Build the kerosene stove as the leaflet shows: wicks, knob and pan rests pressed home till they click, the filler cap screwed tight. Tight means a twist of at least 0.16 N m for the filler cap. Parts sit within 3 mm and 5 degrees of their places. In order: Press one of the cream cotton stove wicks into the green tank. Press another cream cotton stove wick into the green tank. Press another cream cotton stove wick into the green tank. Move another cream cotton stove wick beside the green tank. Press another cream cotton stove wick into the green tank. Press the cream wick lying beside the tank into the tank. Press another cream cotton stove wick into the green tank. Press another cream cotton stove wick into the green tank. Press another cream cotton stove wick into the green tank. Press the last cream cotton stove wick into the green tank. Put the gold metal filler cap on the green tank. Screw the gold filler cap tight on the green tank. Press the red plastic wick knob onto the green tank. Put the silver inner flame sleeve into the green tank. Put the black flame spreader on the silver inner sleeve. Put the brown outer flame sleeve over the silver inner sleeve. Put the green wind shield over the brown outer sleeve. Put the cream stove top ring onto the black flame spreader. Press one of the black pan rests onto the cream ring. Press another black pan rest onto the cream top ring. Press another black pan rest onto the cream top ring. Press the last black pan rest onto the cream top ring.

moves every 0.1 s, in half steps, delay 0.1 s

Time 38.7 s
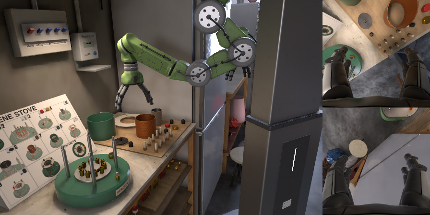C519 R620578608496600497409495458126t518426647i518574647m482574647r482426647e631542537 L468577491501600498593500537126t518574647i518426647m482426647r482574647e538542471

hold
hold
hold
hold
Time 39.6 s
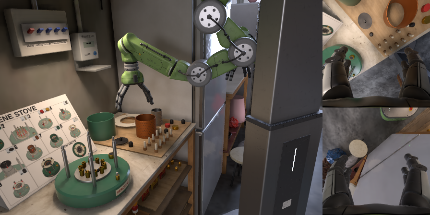C519 R620578608496600497409495458126t518426647i518574647m482574647r482426647e631542537 L468577491500600498593500537126t518574647i518426647m482426647r482574647e538542471

hold
L506506494500506500500t500496500i500504500m500504500r500496500
L511514488500514500500t500490500i500510500m500510500r500490500
L519524483500524500500t500488500i500512500m500512500r500488500
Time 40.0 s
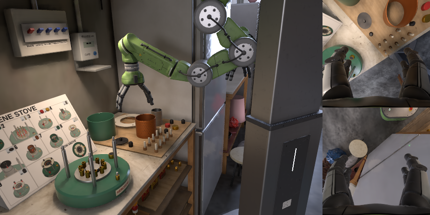C519 R620578608496600497409495458126t518426647i518574647m482574647r482426647e631542537 L469578490500600498595500532122t518569647i518431647m482431647r482569647e539543471

L524530479500530500500t500490500i500511500m500511500r500489500
L526534478500534500500t500493500i500511500m500511500r500489500
L527536476500536500500t500495500i500511500m500511500r500489500
L528538475500536500500t500495500i500511500m500511500r500489500
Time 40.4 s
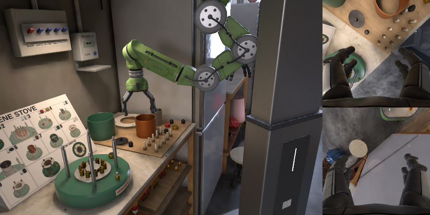C519 R620578608496600497409495458126t518426647i518574647m482574647r482426647e631542537 L475585486500600498600501508095t518557647i518446647m482446647r482554647e546547469

L528538475500536500500t500494500i500511500m500511500r500489500
L527538474501536498500t500493500i500511500m500511500r500489500
L527538474500536500500t500492500i500512500m500512500r500488500
L528540475500538500500t500491500i500512500m500512500r500488500
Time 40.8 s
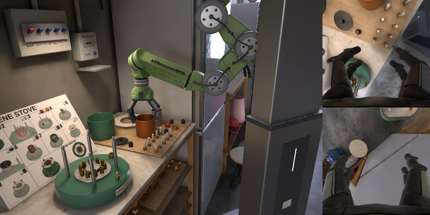C519 R620578608496600497409495458126t518426647i518574647m482574647r482426647e631542537 L481594481499600498598500481073t518549647i518460647m482460647r482540647e554551468

L527538476500536500500t500491500i500512500m500512500r500488500
L525534477500532500500t500491500i500512500m500512500r500488500
L521528480500528500500t500490500i500513500m500513500r500487500
L516520484498520499500t500488500i500507500m500507500r500493500
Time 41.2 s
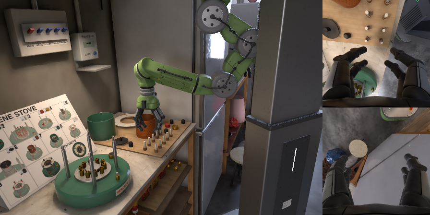C519 R620578608496600497409495458126t518426647i518574647m482574647r482426647e631542537 L486601476499600499590501457046t518537647i518474647m482474647r482526647e561552468

L509512489500512500500t500488500i500506500m500506500r500494500
L504506493500506500500t500487500i500504500m500504500r500496500
Lt500497499i500507498m500507498r500493498
Lt500490496i500518494m500518494r500482494
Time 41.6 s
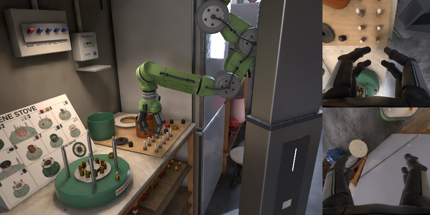C519 R620578608496600497409495458126t518426647i518574647m482574647r482426647e631542537 L487603475499600499588500452025t518523647i518481647m482481647r482519647e562553468

Lt500497499i500502499m500502499r500498499
Lt500491498i500508497m500508497r500492497
Lt500501502i500491503m500491503r500509503
hold
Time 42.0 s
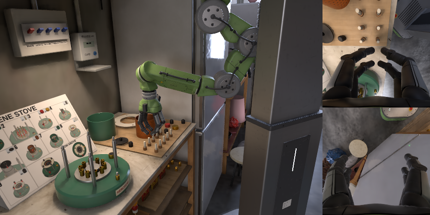C519 R620578608496600497409495458126t518426647i518574647m482574647r482426647e631542537 L487603475499600499588500452011t518516645i518489644m482489644r482511644e562553468

hold
hold
L500498496
Le500518500
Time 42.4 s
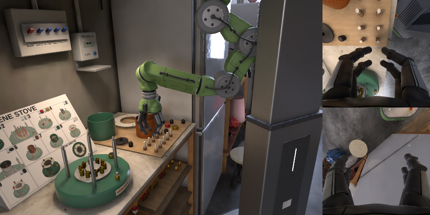C519 R620578608496600497409495458126t518426647i518574647m482574647r482426647e631542537 L487603475499600499588500452021t518519647i518482647m482482647r482518647e562553468

Le498518499
hold
hold
L503512499500498500500
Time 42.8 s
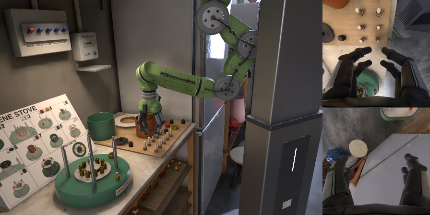C519 R620578608496600497409495458126t518426647i518574647m482574647r482426647e631542537 L487603475499600499588500452021t518519647i518482647m482482647r482518647e562555468

L505528499500494500500
L506540497500490500500
L506548497500488500500
L505554499
